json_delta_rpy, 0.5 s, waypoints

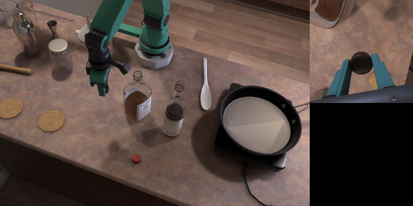R 404 -44 1115, 0 0 -100, 97 24 0, 34. Camera 982 306 1969, -56 -16 -81, -35 94 6

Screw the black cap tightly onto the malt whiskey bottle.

{"arm": {"position": {"x": -60.4, "y": 76.9, "z": 118.0}, "rotation": {"roll": 0.3, "pitch": 0.0, "yaw": 45.6}, "grip": 0.00}}
